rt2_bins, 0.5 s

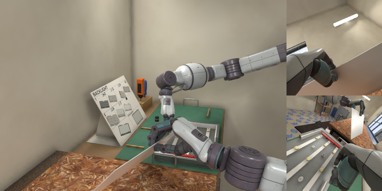R 697 11 70, 1 -7 -100, -18 98 -7, 6, tips 24 39 133, 26 77 135, 8 54 93. L 623 520 252, 84 -22 -50, -48 12 -87, 0, tips 21 -46 152, 29 -62 153, 7 -64 153. Base. Camera 444 1195 599, 30 -91 -28, -95 -31 -1

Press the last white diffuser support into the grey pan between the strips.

0 162 167 112 120 126 119 244 128 128 128 128 128 128 128 128 128 128 128 128 128 128 128 255 128 128 128 128 128 128 128 128 128 128 128 128
